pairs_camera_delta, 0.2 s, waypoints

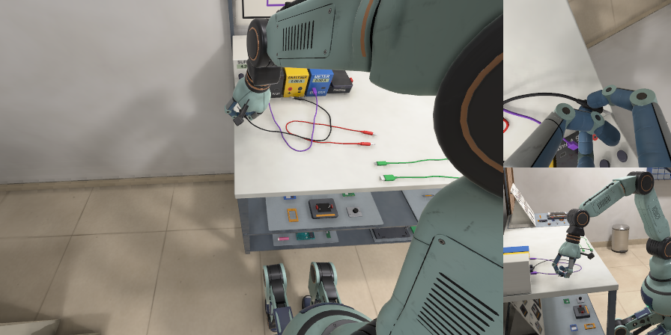R -23 -150 586, -23 28 93, -59 -80 10, 16, tips 0 28 100, 10 3 130, -9 3 130. Base. Camera 451, 0 -55 -84

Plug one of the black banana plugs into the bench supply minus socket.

position x=-7 y=-9 z=+8 rotation rx=+0.0 ry=+5.2 rz=+7.9 grip=-15 thumb thumb_x=+0 thumb_y=+0 thumb_z=+0 index index_x=-15 index_y=+0 index_z=-10 middle middle_x=+15 middle_y=+0 middle_z=-11 | base forward=+0 left=+0 turn_left=+0.0
